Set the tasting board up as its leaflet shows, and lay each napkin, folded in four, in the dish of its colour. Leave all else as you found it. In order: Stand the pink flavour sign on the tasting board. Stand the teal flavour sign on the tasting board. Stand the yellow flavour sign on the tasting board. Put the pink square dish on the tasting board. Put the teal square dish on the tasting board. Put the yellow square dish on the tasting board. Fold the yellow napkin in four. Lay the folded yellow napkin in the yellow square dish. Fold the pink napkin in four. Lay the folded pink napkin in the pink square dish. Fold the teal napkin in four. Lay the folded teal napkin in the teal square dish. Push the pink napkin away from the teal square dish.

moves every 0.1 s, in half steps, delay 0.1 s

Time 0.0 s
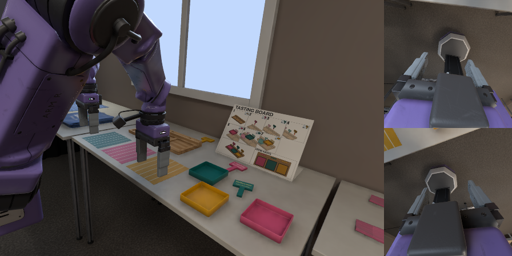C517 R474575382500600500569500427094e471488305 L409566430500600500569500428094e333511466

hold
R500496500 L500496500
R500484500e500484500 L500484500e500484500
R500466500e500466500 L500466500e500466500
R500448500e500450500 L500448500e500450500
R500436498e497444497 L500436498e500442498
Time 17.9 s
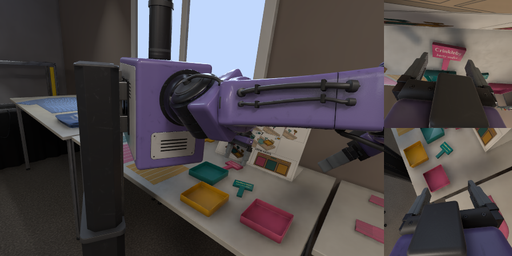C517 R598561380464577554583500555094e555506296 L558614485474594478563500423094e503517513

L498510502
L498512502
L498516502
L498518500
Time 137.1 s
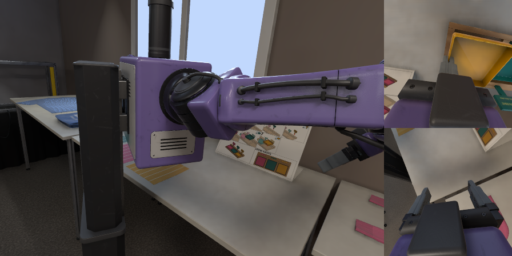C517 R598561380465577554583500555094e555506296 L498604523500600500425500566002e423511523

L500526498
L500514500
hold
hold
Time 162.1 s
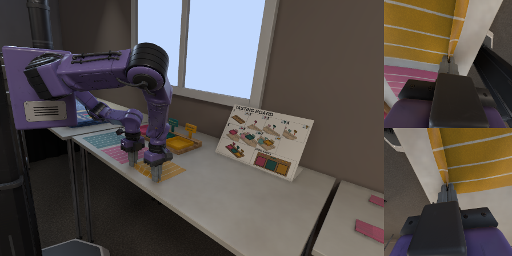C517 R469620440500600500567500575005e472506380 L438620469500600500433500426005e378574528

hold
hold
R502504500
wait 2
R502500500 L500502502
R502494502 L500496502
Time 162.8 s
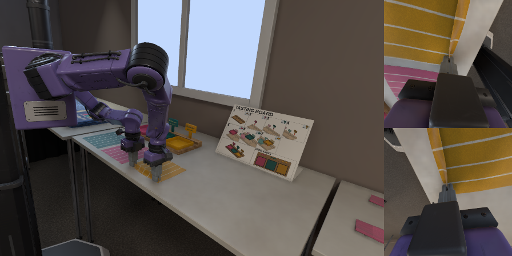C517 R469620440500600500567500575002e472506380 L438620469500600500434500425002e378574528

R502484502 L500486502
R503472503 L501474504
R503464505 L504464507
R506460509 L506460511
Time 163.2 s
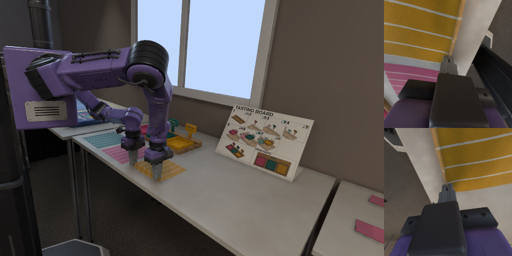C517 R470617441500600500566500575002e471505379 L438617469500600500434500425002e379573528

R511462512 L509462512
R513464514 L511464514
R518468517e496490501 L514468516
R519470521e499492504 L516472519
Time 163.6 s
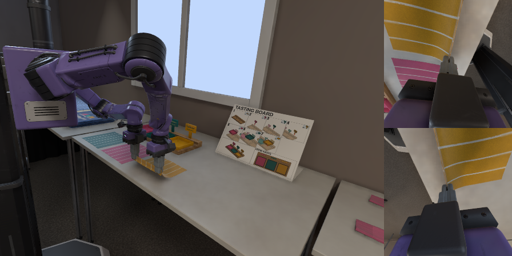C517 R472610443500600500566500575002e470501378 L440611471500600500434500425002e381570531

R520474524 L517476523
R520476526 L522478526
R520480526 L524480528
R520482524 L524484526
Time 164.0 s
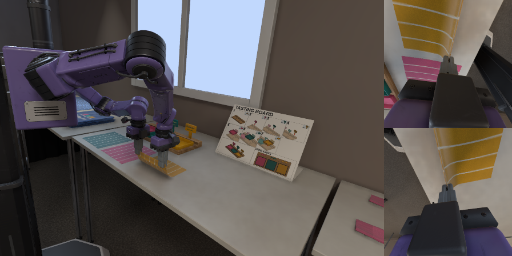C517 R475606446500600500566500575002e470500380 L443606475500600500434500425002e383567532

R517486521 L519488521
R512490516 L513494514
hold
R503498503
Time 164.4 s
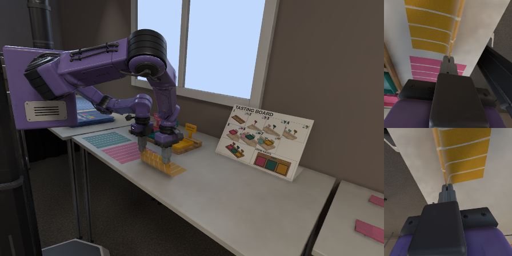C517 R478603450500600500566500575002e470499383 L446605478500600500434500425002e384565534

hold
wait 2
R500494498 L498494500
R498486498 L496484501
R498470498 L496468501
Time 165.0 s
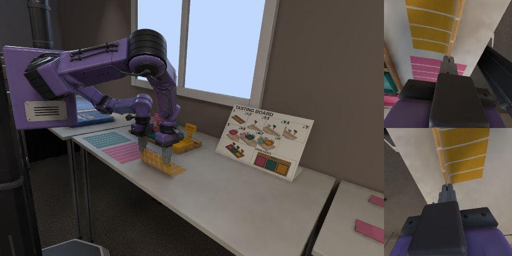C517 R478603450500600500567500575002e470499383 L446604479500600500434500425002e385565534

R497458497 L498454498
R497448495e487482476 L495444495
R496444493e486482472 L494440493
R496442491e486482470 L492440490
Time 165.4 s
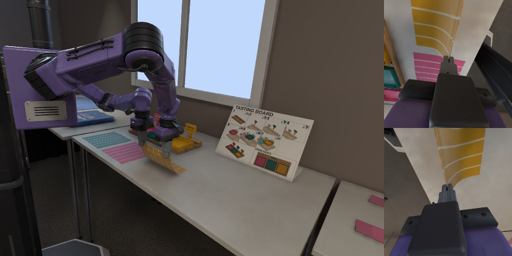C517 R478596449500600501566499575002e469496380 L446596478501600500434500425002e386562535

R494440489e484478473 L493440487
R491440488e482478471 L491442488
R487440486e480478472 L489444488
R489442488e480482474 L487446488
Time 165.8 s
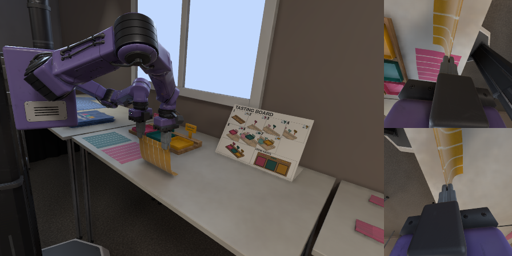C517 R477587448500600501566499575002e466492374 L445587476501600500434500425002e390556536

R490448490 L489448488
R492460491 L490458490
R494472493 L495470495
L498486498
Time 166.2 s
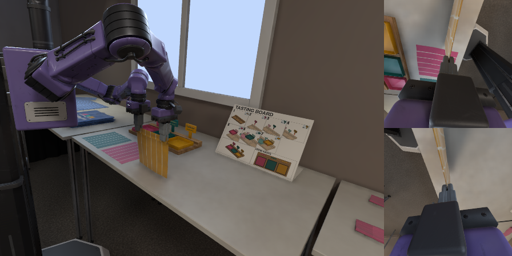C517 R475577446500600501567499575002e462489370 L443578474501600500434500425002e393551537

hold
hold
hold
hold
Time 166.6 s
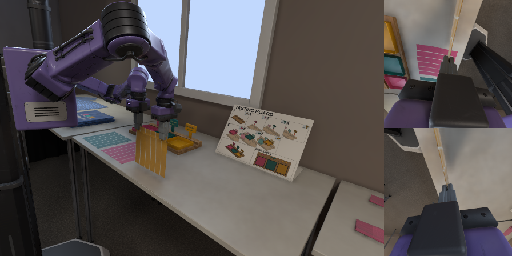C517 R474576446500600500566500575002e462489369 L442577474500600500434500425002e394550537

hold
hold
hold
hold
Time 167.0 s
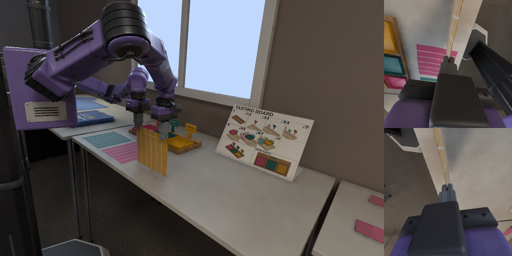C517 R474576446500600500566500575002e462489369 L442577474500600500434500425002e394550537

hold
hold
hold
hold
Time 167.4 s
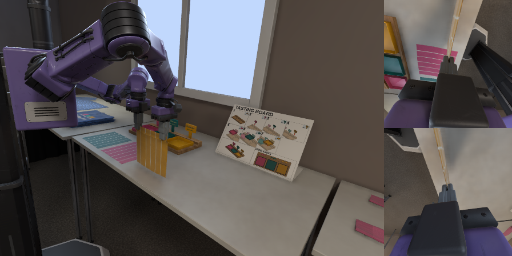C517 R474576446500600500566500575002e462489369 L442577474500600500434500425002e394550537

hold
hold
hold
hold
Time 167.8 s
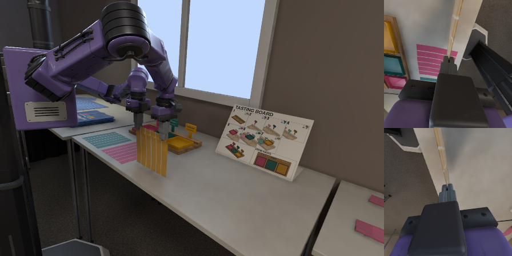C517 R474576446500600500566500575002e462489369 L442577474500600500434500425002e394550537

hold
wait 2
R500500502 L500502502
R503504505 L503504503
R506510511 L506508509
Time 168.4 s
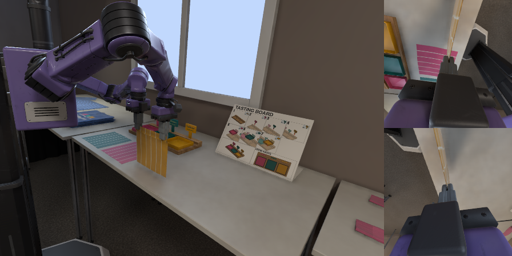C517 R475576446500600500567500575002e462489369 L442577474500600500434500425002e394550537

R509516514 L512514516
R514522519 L517522521
R520526524 L521530524
R522532528 L523534524
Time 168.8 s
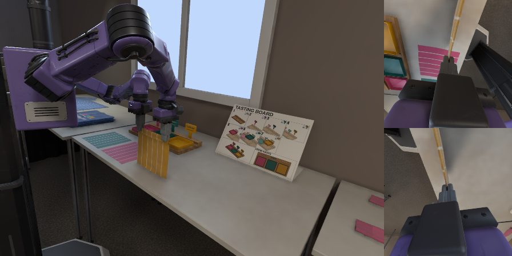C517 R476579448500600500567500575002e463489372 L445579477500600500434500425002e393551537

R524534528 L524536526
R524534528 L526536527
R524534528 L527536529
R524534528 L527536529
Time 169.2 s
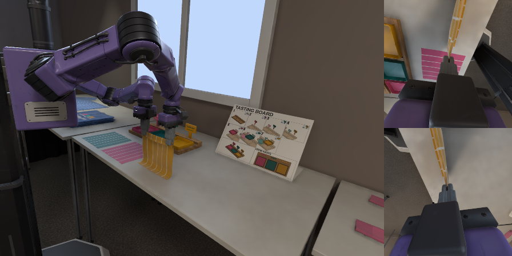C517 R481584453500600500567500575002e466490379 L449586481500600500434500425002e391554537

R524534528e516522536 L525536530
R523534530e516524536 L523536530500500500500
R521534530e514526536 L520534528
R522538528 L520534528
